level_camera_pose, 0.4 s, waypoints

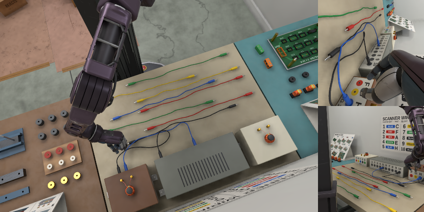R -190 860 149, 21 79 -57, 94 0 34, 9, tips 12 24 105, 13 55 105, 6 36 63, -8 34 56, -18 33 50. Base. Camera 965, -5 93 36, 100 5 0
R452715287521579443594500534009t500500500i500500500m500500500r500500500l500500500 B500500500

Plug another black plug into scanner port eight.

R453716290508580441599498510009t501501500r500500499
